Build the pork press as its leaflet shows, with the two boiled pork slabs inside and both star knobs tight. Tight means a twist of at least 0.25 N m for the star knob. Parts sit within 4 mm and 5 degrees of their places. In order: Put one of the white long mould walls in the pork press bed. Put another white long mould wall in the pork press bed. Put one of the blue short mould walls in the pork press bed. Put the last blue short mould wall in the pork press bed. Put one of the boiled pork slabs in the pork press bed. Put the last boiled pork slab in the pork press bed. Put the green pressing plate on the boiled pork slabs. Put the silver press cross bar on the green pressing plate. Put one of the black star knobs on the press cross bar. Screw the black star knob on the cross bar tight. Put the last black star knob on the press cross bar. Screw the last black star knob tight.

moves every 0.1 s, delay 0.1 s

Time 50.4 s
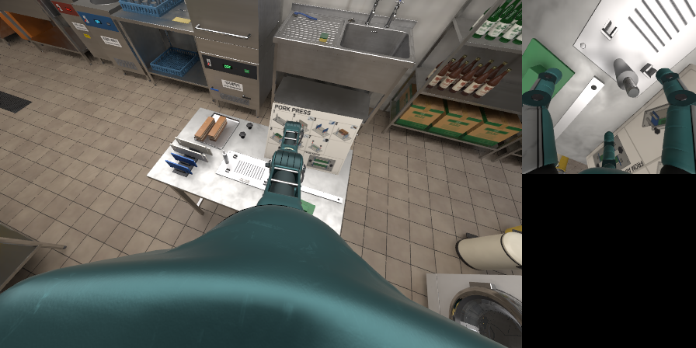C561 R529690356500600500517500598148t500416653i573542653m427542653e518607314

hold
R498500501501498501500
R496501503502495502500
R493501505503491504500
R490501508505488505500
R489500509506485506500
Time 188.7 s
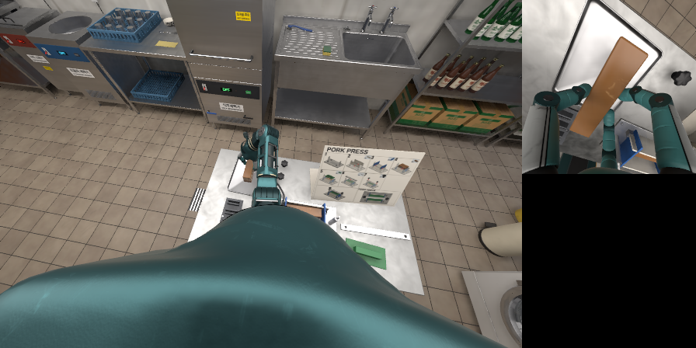C561 R491681364500600500598500479041t500462653i521512649m479512650e505629294

R517488485500512500500
R519493483500513500500
R519495483500514500500
R519498483499514500500
R518498484499513500500
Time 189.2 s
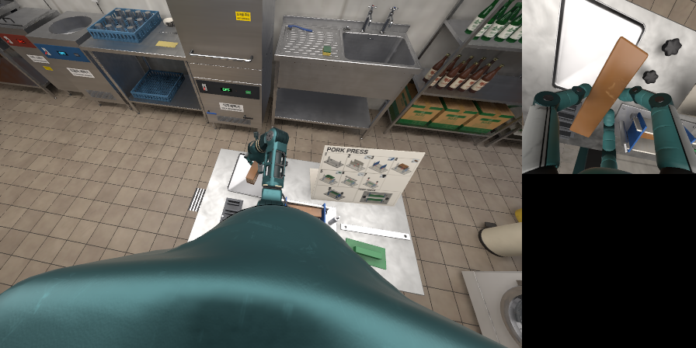C561 R499676356500600501591501458041t500462653i521512649m479512650e507635284

R518498485500513500500
R518498485500513500500
R519498484500514500500
R519498483500514500500
R519497484500513500500
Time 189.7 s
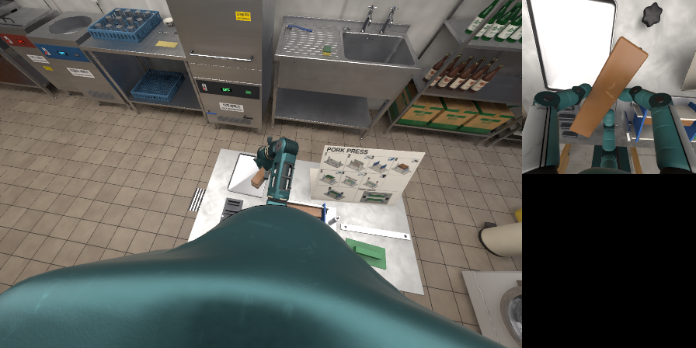C561 R509676348500600500578501437041t500462653i521512649m479512650e509639275

R519497484500513499500
R519497484500514499500
R519498483499514500500
R519498482499513500500
R519498482500513500500
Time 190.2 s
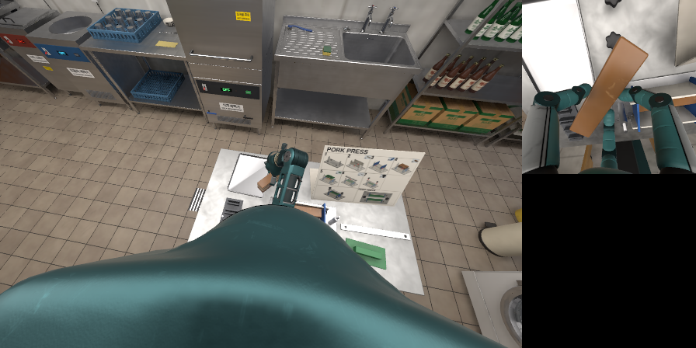C561 R519675340500600500560500420041t500462653i521512649m479512650e509641267

R518498482500513500500
R519498481500514500500
R518498481500514500500
R518499480500513500500
R519500480500513499500
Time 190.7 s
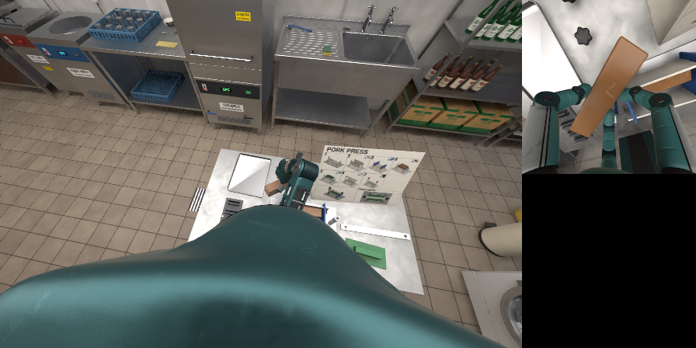C561 R528674330499600500540500408041t500462653i521512649m479512650e509643259

R519500480500514500500
R519500480500514500500
R520500480499513500500
R520500480499513499500
R520499481500513499500
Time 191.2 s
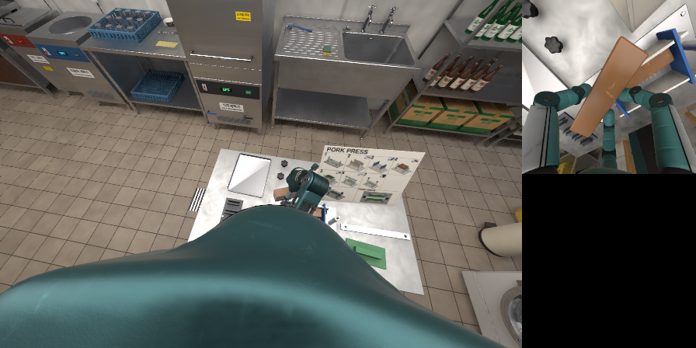C561 R538675320499600500517500401041t500462653i521512649m479512650e507644253

R520499481500514500500
R520500480500514500500
R518500478500513500500
R516501476500512499500
R511503474500510499500
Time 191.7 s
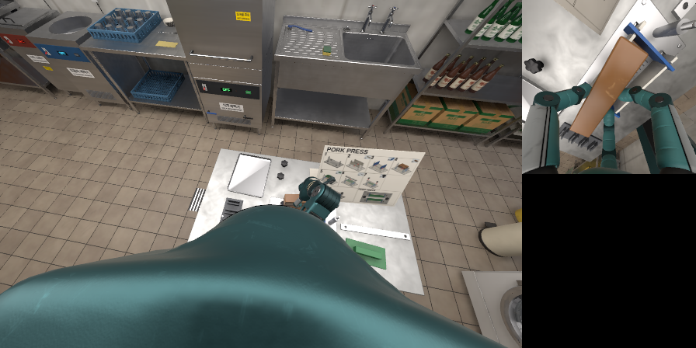C561 R548675310499600500493500400041t500462653i521512649m479512650e504645248

R505505472500507500500
R499509472500504500500
R496513475
R496514484499501499500
R499513493
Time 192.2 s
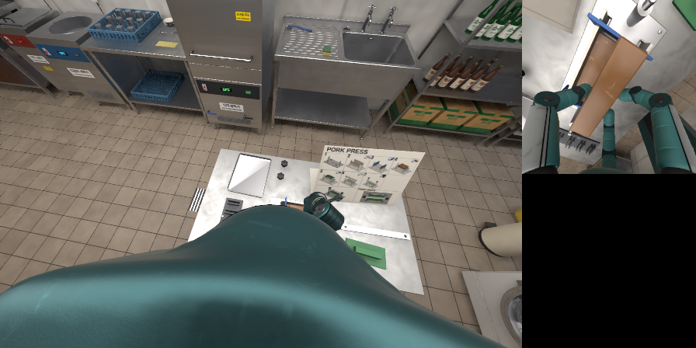C561 R549680297500600500484500401041t500462653i521512649m480512650e496644241

R501508499
hold
hold
hold
R499498500501500500500
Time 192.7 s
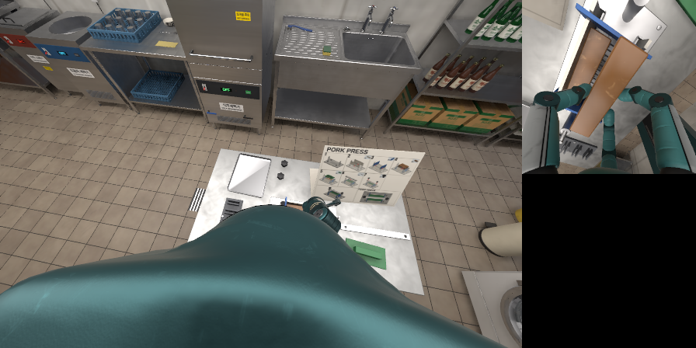C561 R549683296500600499483499401041t500462653i521512649m480512650e495644240

hold
hold
hold
R500500500
R500502499
R499503499
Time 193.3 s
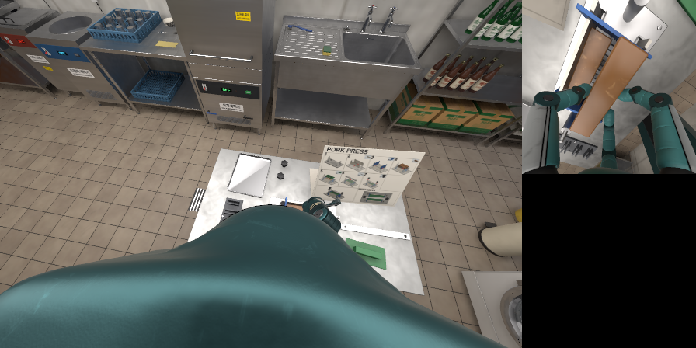C561 R549683296500600500483500401041t500462653i521512649m480512650e495644240

R499502499
R500502500
R500502500
R500503500
R500502500
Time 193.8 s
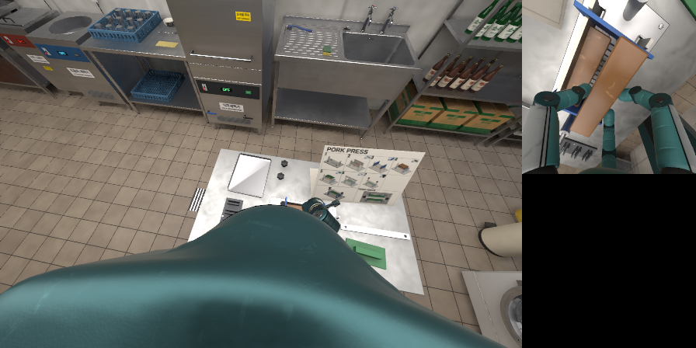C561 R549685296500600500483500401041t500462653i521512649m480512650e495644240

R500502500
R500502500
R500503500
R500503500
R500503500
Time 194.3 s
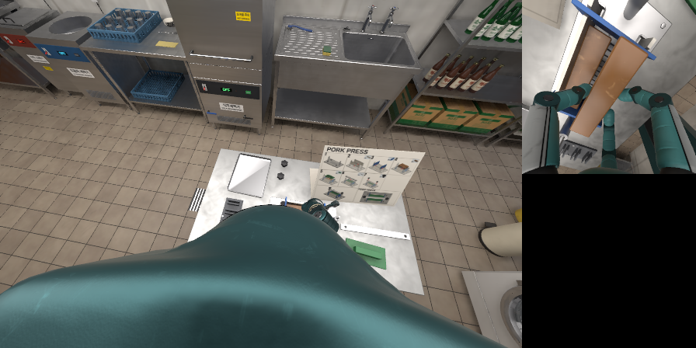C561 R549687296500600500483500401041t500462653i521512649m480512650e494644240

R500502500
R500502500t500524492i488492494m517489491
R500502500i488492494m517489491
R499503500i488492494m517489491
R499502500i488492494m517489491
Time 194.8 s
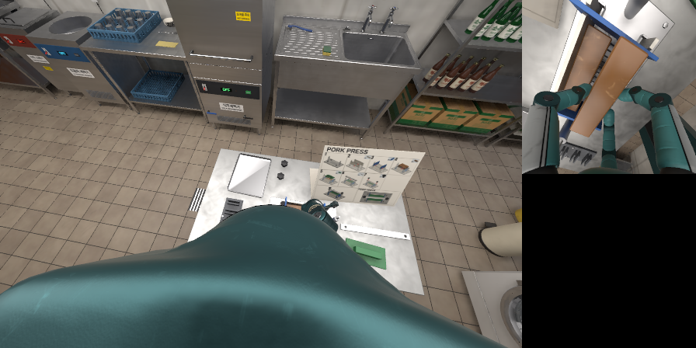C561 R549689296500600500483500401041t500462653i521512649m480512650e494644239

R500502500i488492494m517489491
R501502500i488492494m517489491
R501503500i488492494m517489491
R500503500i488492494m517489491
R500502500i488491494m517489491
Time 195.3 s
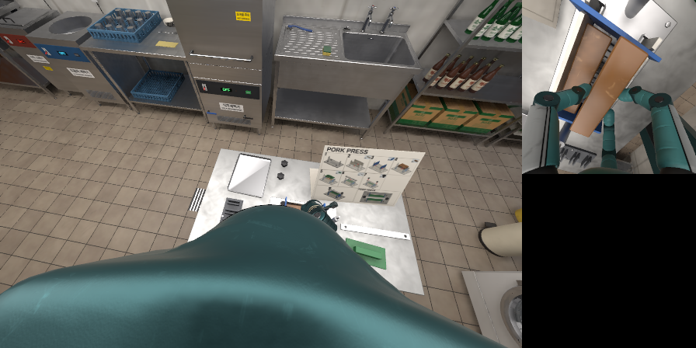C561 R549691296500600500483500401041t500462653i521512649m480512650e494644239

R499502500i488491494m517489491
R500502499i488491494m517489491
Ri488491494m517489491
R500500500i488491494m517489491
Ri488491494m517489491
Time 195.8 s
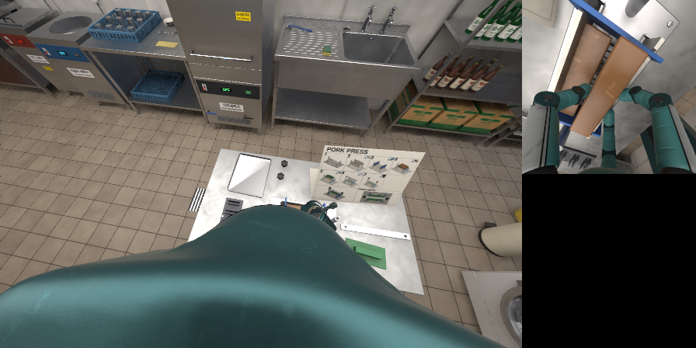C561 R549692296500600500483500401040t500462653i521512649m480512650e494644239

Ri488491494m517489491
Ri488491494m517488491
Ri488491494m516488491
Ri488491493m516488490
Ri488491493m516488490
Ri488491493m516488490
Ri488491494m516488491
Ri488491494m516488491
Ri488491494m516488491
Rt500512497i494495497m508494496
Rt500499500i499500500m501500500
Ri501500500m499500500
Rt500499500i502501500m498501500
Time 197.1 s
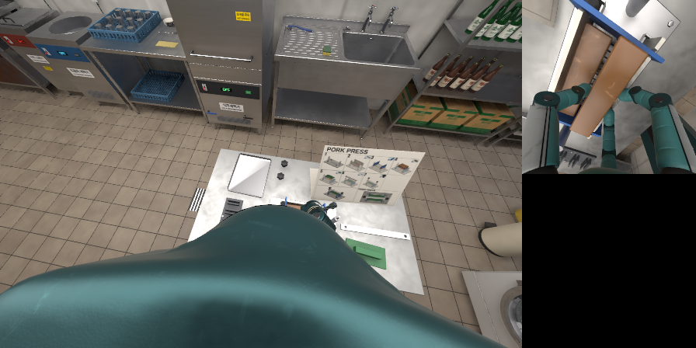C561 R549693296500600500483500401042t500459653i521512650m479512651e494644239

R500500500t500500499i502501500m498501500
Rt500499500i503502500m498501500
Rt500494500i512507502m487507501
Rt500496500i512507502m487508501
Rt500499499i511506502m487507501
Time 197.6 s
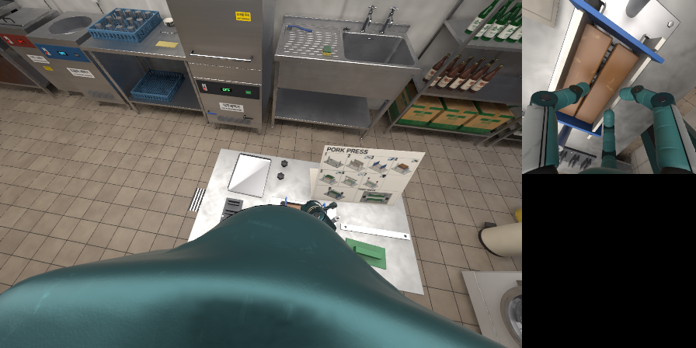C561 R549692296500600500483500401055t500455653i528516651m473515651e494644239

Rt500503499i506504501m490506501
Rt500503500i504502501m492505502
Ri504502501
Ri504502501m495503501
Rm496502501
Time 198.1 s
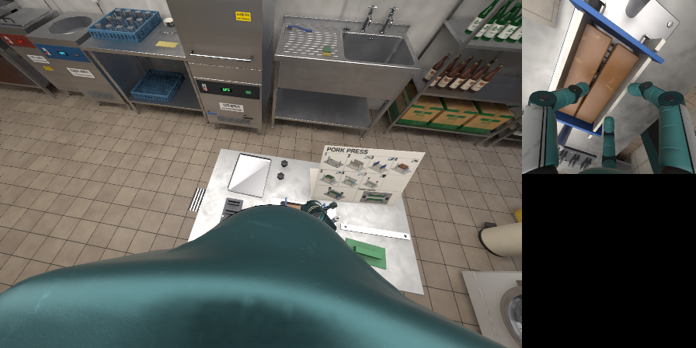C561 R549692296500600500483500401069t500458653i537521652m462522652e494644239

hold
Rm498501501
hold
Rm499500501
Rm500500501
hold
Rm501500501
R500498499m501499500
R500491499
R500482500i499500500m501499499
R500472501500500500500
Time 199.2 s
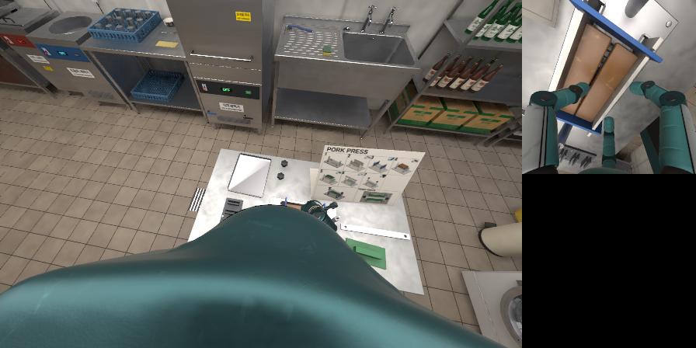C561 R549690296500600500483500401070t500458653i538522653m462522653e494644240

R503469499
R509470496
R517478491499501500500
R525488487
R529496484500502500500
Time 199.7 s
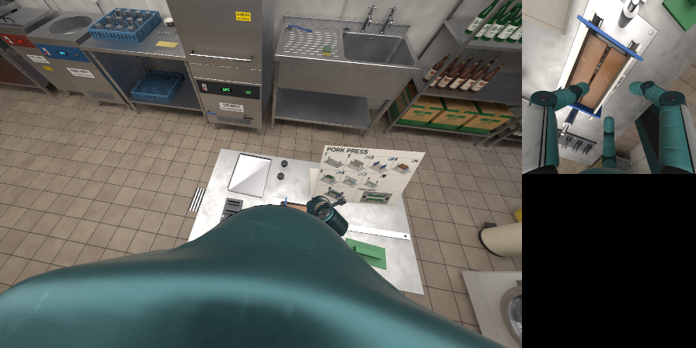C561 R554676293500600500483500402069t500458653i538522653m463522652e500645244

R530500484
R530502484
R531503484499501500500
R531503484499502500500
R531502485
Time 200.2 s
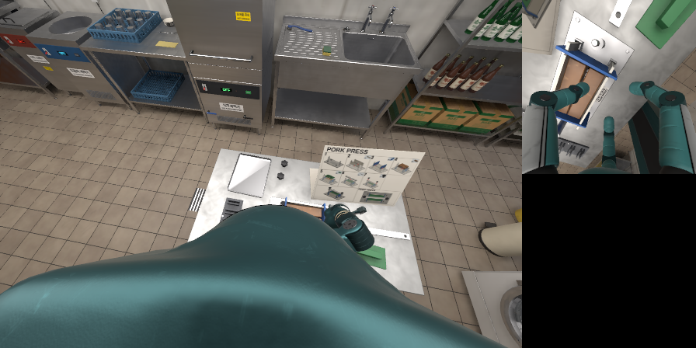C561 R569677285500600500480500402069t500458653i538522653m463522652e510644248

R530501485500502500500
R530500484
R531501484
R531501485500501499500
R531502485499502499500
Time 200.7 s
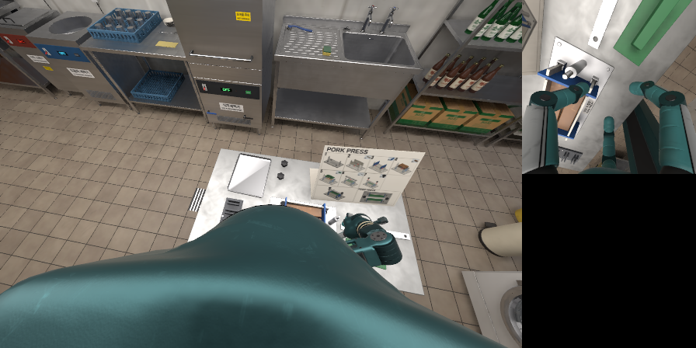C561 R585678277499600500478500402069t500458653i538522653m463522652e522642248

R531502485499502500500
R532502485
R531501485500501500500
R531501485500502499500
R531501484
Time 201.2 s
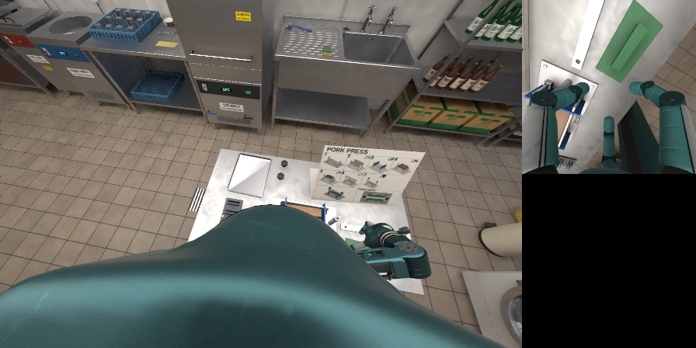C561 R601678269499600500476499403069t500458653i538522653m463522652e535638247

R529504485500501499500
R528508486500501500500
R524516489500501500500
R518525492
R510532496
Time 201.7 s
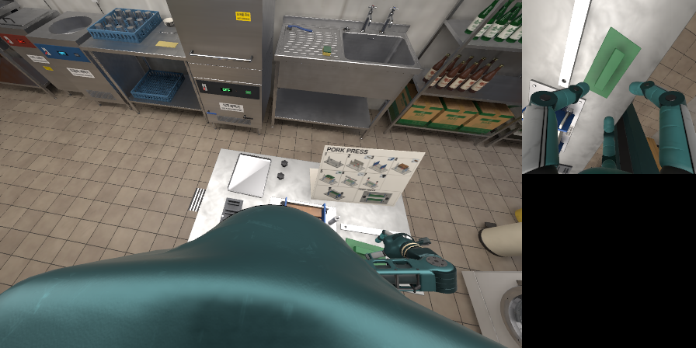C561 R615683262499600500473500404069t500458653i538522653m463522652e546632245

R504534498
R500530499
R499524500
R500515500500501499500
R500507500
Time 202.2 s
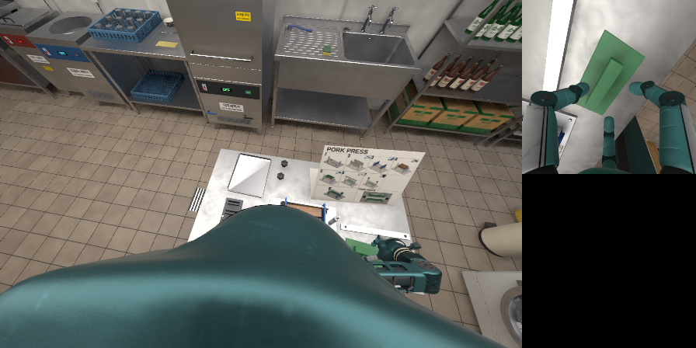C561 R617698262499600500473500404069t500458653i538522653m463522652e547632245

hold
hold
hold
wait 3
R500505502
R499509503
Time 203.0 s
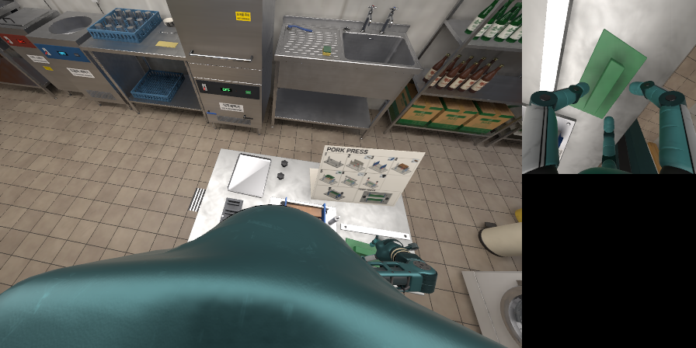C561 R617699262500600500473500404069t500458653i538522653m463522652e547632245

R499512504
R499511503
R499509502
R500506501
R500505500
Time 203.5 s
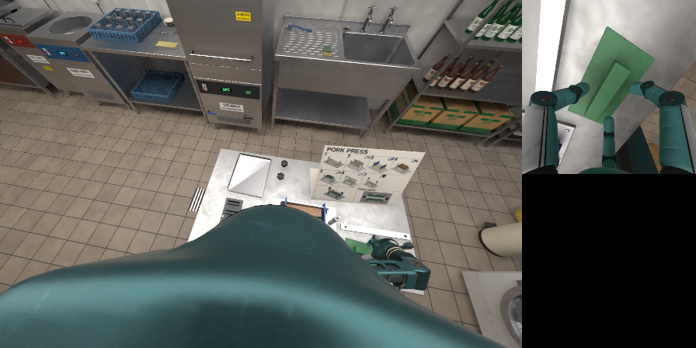C561 R616705263500600500473500404069t500458653i538522653m463522652e547631245

R500505500
R499506500
R500505500
hold
hold
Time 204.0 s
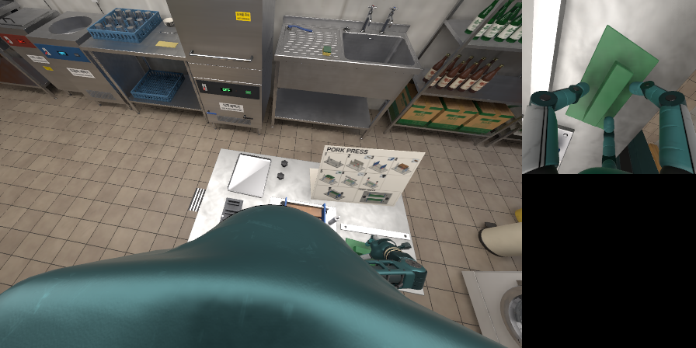C561 R616707263500600500473500404069t500458653i538522653m463522652e548631245

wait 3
Rt500505500i495497500m504498500
hold
Rt500505500m504498500
Rt500506500i495497500m504498500
Rt500506500i495497500m504498500
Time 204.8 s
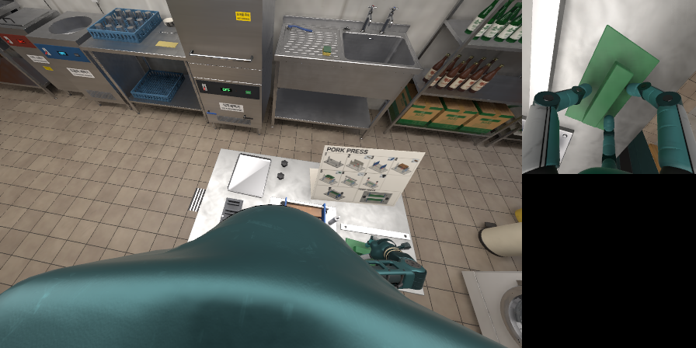C561 R616707263500600500473500404060t500463653i533519653m466520652e548631245

Rt500506500i495497500m504498500
Rt500506500i495497500m504498500
Rt500506500i495497500m504498500
Rt500506500i495497500m504498500
Rt500501500i495497500m504498500
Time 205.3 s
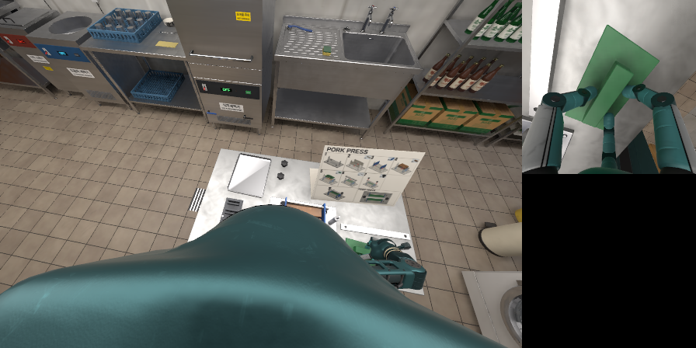C561 R616707263500600500473500404044t500472653i526515653m472516652e548631245

Ri495497500m504498500
Ri499500499m504498500
Ri500500499m504498500
Rm504498500
Rm504498500
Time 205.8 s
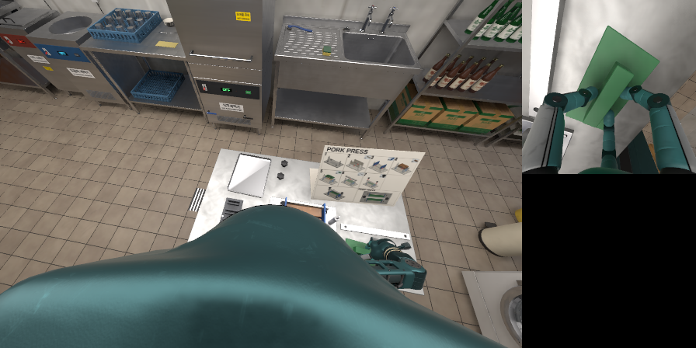C561 R616707263500600500473500404038t500472653i523514652m477513653e548631245

Rm505497500
R500500500m505497500
Rm503499499
Rt500513495i486492494m514492493
Rt500525489i473484485m527485483
Rt500532483i466480476m535480473
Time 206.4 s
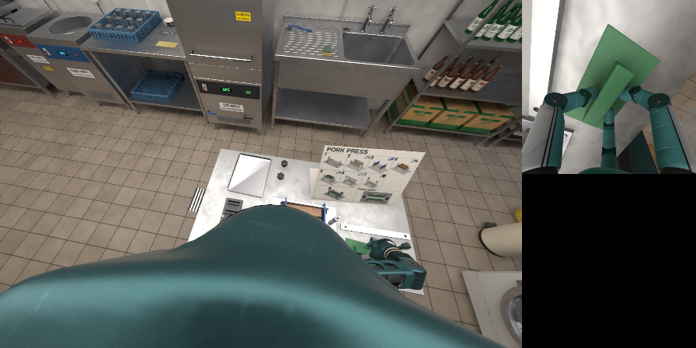C561 R616707263500600500473500404027t500473652i517510650m484510651e548631245

Rt500533482i472484480m531482476
Rt500533483i477486484m526484480
Rt500535482i482488487m521486483
Ri484488488m520486484
Ri484488488m519485484
Ri485487488m519485484
Ri485487488m518484485
R500497500i486486488m518483485
R500492500i486485488m517483485
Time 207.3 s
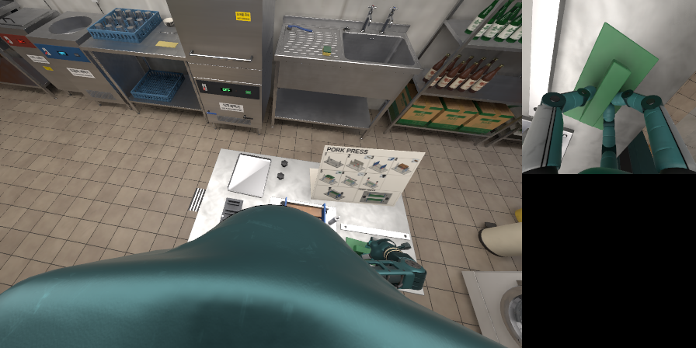C561 R616707263500600500473500404019t500470653i510506647m490506648e548631245

R500483500t500536481i487485488m517482484
R499476500i487485488m516482485
R499470500i488484489m516481485
R499469500i488484489m515481485
R500469501i489484489m515481485
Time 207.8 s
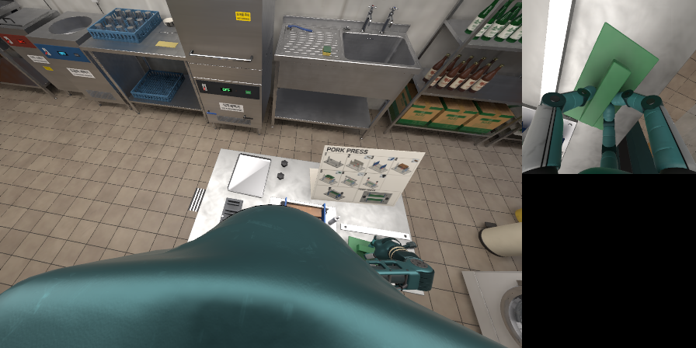C561 R616697263500600500473500404019t500470653i510506647m490506649e545633245

R501470501t500536480i489484489m514481485
R501470501i490484490m514480486
R499470501i491483490m513480486
R494472503i491483490m512480486
R489473505500499500500t500537480i492483491m512480487
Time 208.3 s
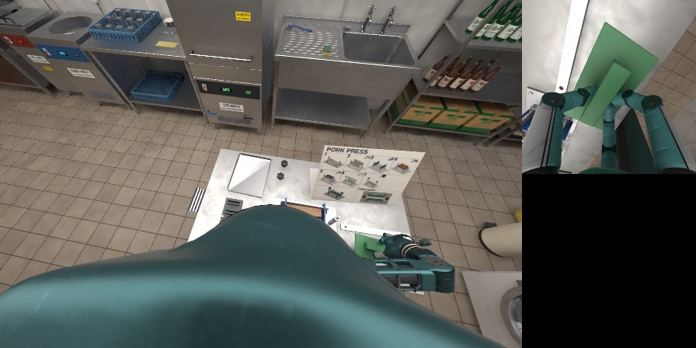C561 R616681263500600500473500404019t500470653i510506647m490506648e545633246

R484478507i492483491m511480487
R480483510i493483491m511479487
R477489512500499501500i494483492m510479488
R475494514i494482492m510479488
R474496514500499500500t500537479i495482492m509479488
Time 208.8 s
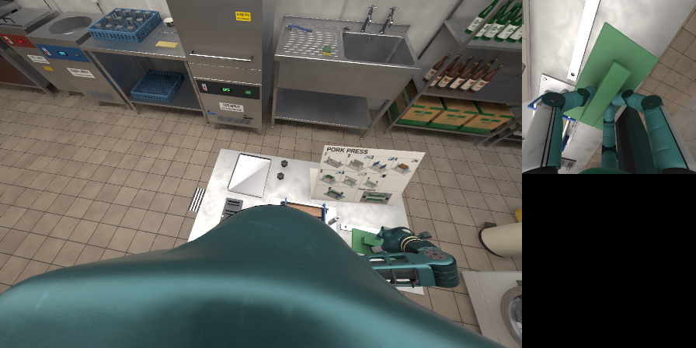C561 R607673268500600500474500403019t500470653i510506647m490506648e539636248

R473498515500499500500i495482492m509479488
R474498514i496482492m508479488
R474498514500499501500i496481492m508479489
R474498513500499500500i496481492m508479489
R474499513500499500500i497481493m508479489
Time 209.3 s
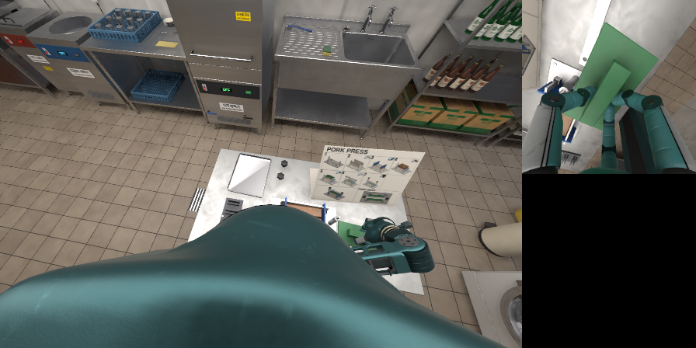C561 R593672275500600499476499403019t500470652i510506647m490506648e528640249

R475498513501499500500i497481493m508479489
R475497513i497481493m508479489
R474497513500499501500i497481493m508479490
R473498513500498501500i497481493m508479490
R474498514i497481493m508479490
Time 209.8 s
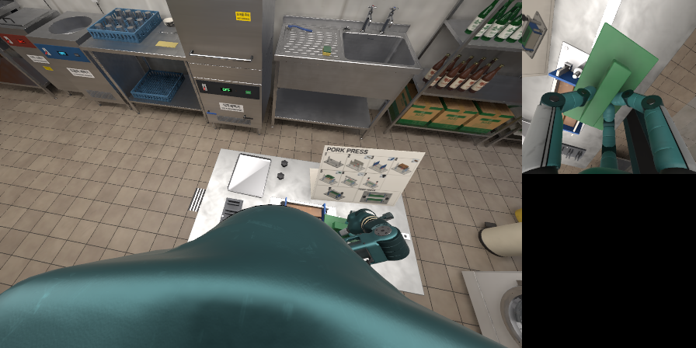C561 R580671282500600499478499403019t500470652i510506647m490506648e518643250

R475498515500499500500i497481493m508479489
R475498515500499500500t500538478i497481493m508479489
R475499514i497481493m508479489
R475499513500499500500i497481493m508479489
R474498513i497481493m508479489
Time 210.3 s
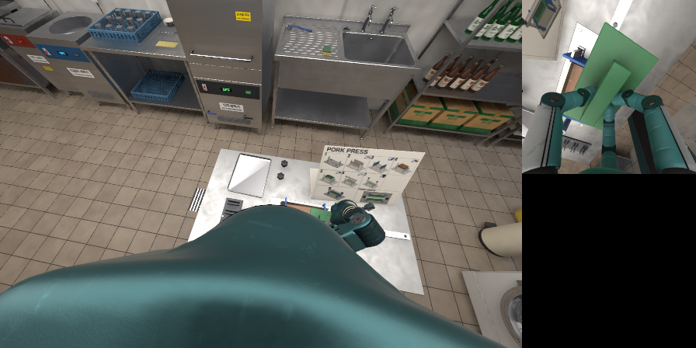C561 R567670289500600499479499402019t500470652i510506647m490506648e510644249

R474498514501499500500i497481493m508479490
R474499514501499501500i497481494m508479490
R475501514i498481494m508479490
R476505514500499500500i498481494m508479490
R479512512i498481494m508479490
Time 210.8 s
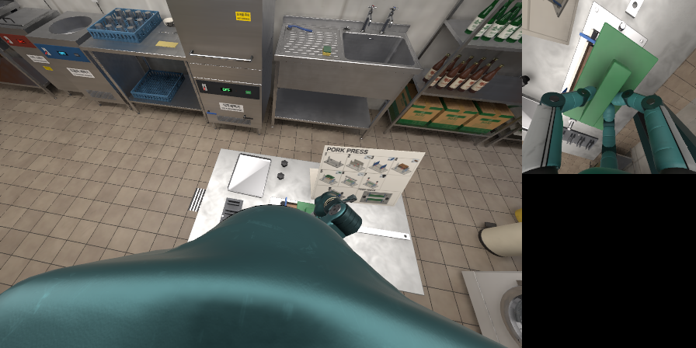C561 R554670297500600500481500402019t500470652i510506647m490506648e503645246

R485519509500499500500i498481494m508479490
R492524507i498481494m508479490
R498526505i498481494m508479490
R500525504i498481494m508479490
R500519503i498481493m508479490
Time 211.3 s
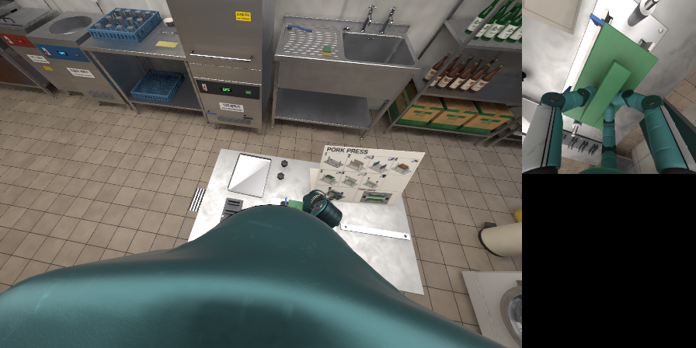C561 R549681301500600499482499402019t500470652i511506647m490506648e499645242

R500512502i497481493m508479490
Ri497481493m508479490
Ri497481494m508479490
Ri497481493m508479490
Ri497481493m508479490
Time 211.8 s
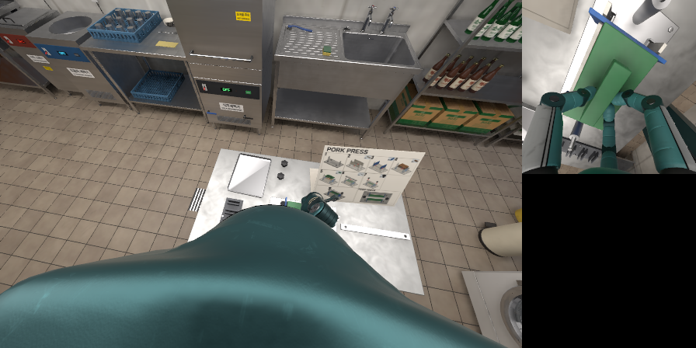C561 R549686301500600499482499402019t500470652i511506647m490506648e498645242

Ri497481493m508479490
Ri497481493m508479490
Ri497481493m508479490
Ri497481493m508479490
Ri497481493m508479490
Ri497481493m508479490
Ri497481493m508479490
Ri497481493m508479490
R500500500i497481493m508479490
R499502501501500500500i497481493m508479490
R499503501502500500500i497481493m508479490
R499503500i497481493m508479490
R500502500i497481493m508479490
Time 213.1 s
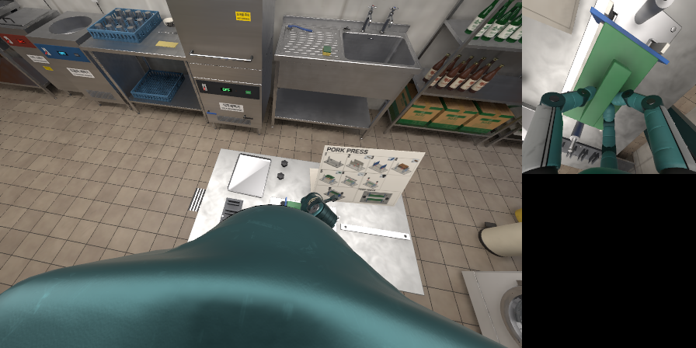C561 R549687302500600501482501402019t500470652i511506647m490506648e497644241

R500502500i497481493m508479490
R500502500i497481493m508479490
R499503500i497481493m508479490
Ri497481493m508479490
Ri497481493m508479490
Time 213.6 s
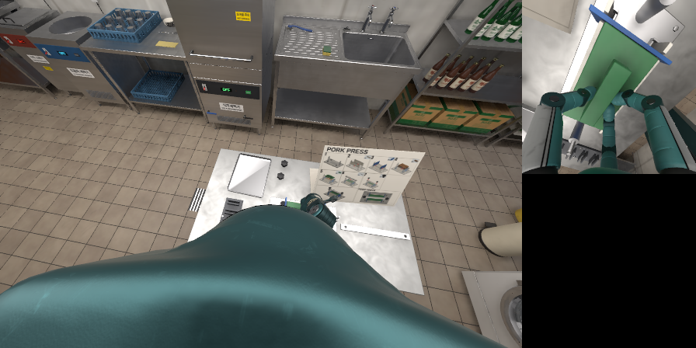C561 R549688302500600501482501402019t500470652i511506647m490506648e497644241

Ri497481493m508479490
Ri497481493m508479490
Ri497481493m508479490
Ri497481493m508479490
Ri497481493m508479490
Ri497481493m508479490
Ri497481493m508479490
Ri497481493m508479490
Ri497481493m508479490
R500500500i497481493m508479490
R501501500i497481493m508479490
R501502499i497481493m508479490
R500502499i497481493m508479490
R500502500i497481493m508479490
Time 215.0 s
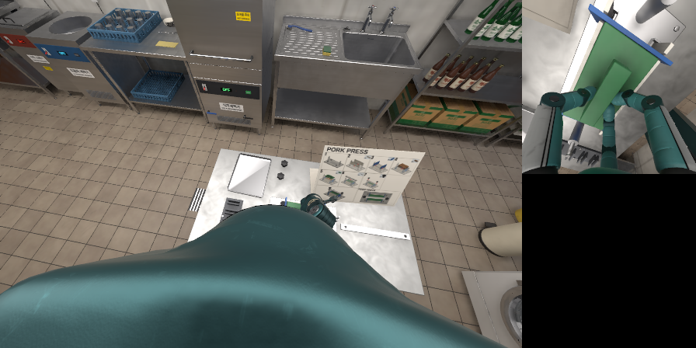C561 R549689301500600501482501402019t500470652i511506647m490506648e497644241

R500502500i497481493m508479490
R500501500i497481493m508479490
R500501500i497481493m508479490
R500501500i497481493m508479490
R500502500i497481493m508479490
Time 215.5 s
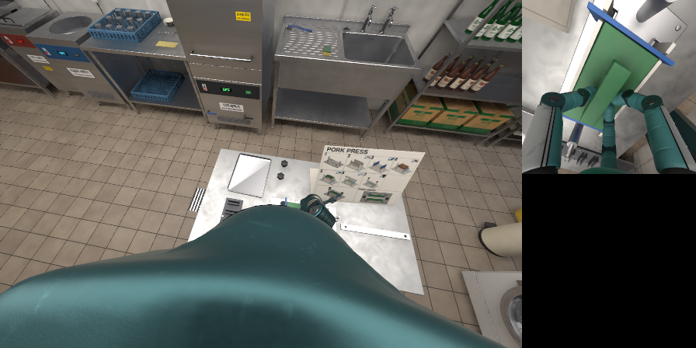C561 R549690302500600501482501402019t500470652i511506647m490506648e497644241

R500502500i497481493m508479490
R500502500i497481493m508479490
R500501500i497481493m508479490
R500502500i497481493m508479490
R500502500i497481493m508479490
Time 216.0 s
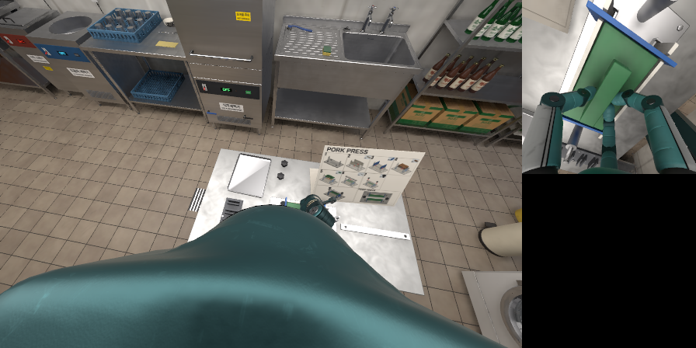C561 R549691302500600501482501402019t500470652i511506647m490506648e497644241

R500502500i497481493m508479490
R500501500i497481493m508479490
R500502500i497481493m508479490
R500502500i497481493m508479490
R500502500i497481493m508479490
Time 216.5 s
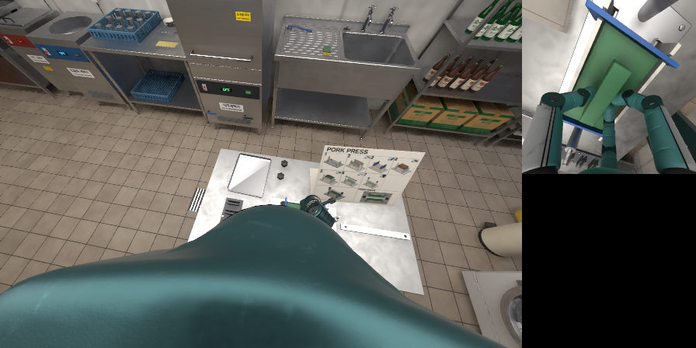C561 R549693302500600501482501402019t500470652i511506647m490506648e497644241

R500499500i497481494m508479490
Ri497481494m508479490
R500499500i497481493m508479489
Ri497481493m508479490
Ri497481493m508479490
Ri497481493m508479490
R500499500501500500500i497481493m508479489
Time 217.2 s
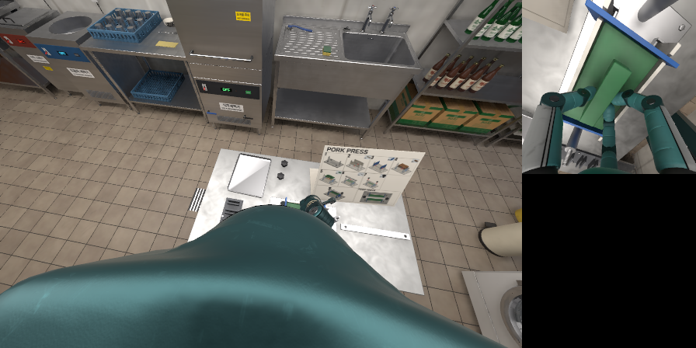C561 R549692302500600501482501402019t500470652i511506647m490506648e497644241

Ri497481493m508479489
Ri497481493m508479489
Ri497481493m508479490
Ri497481493m508479490
Ri497481493m508479490
Ri497481493m508479489
Ri497481493m508479489
Ri497481493m508479489
Ri497481493m508479490
Ri497481493m508479490
R499500500t500521491i497492497m506491495
Rt500499500i499500500m501500500
Ri501501500m499501500
R500500500t500499500i502501500m498501500
Rt500500499i503501500m498501500
